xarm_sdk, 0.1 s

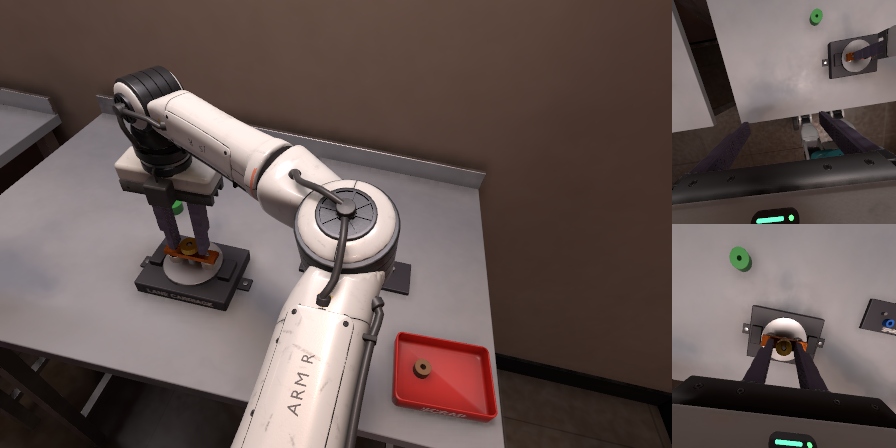R 495 8 969, 0 0 -100, 7 -100 0, 39. L 381 269 1147, 0 0 -100, 0 -100 0, 128. Base. Camera 126 -269 1470, 69 7 -72, 21 -97 10
right.set_servo_cartesian([495.4, 8.3, 968.6, -179.9, -0.2, 3.8])
right.set_gripper_position(256)
left.set_servo_cartesian([381.2, 269.3, 1146.5, 180.0, 0.0, 0.1])
left.set_gripper_position(850)
base.move(0.0, 0.0, 0.0)

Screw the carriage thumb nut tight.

right.set_servo_cartesian([495.1, 8.5, 968.4, -179.9, -0.1, 30.5])
left.set_servo_cartesian([381.2, 269.2, 1146.6, 180.0, 0.0, 0.1])
base.move(-0.2, 0.0, 0.0)
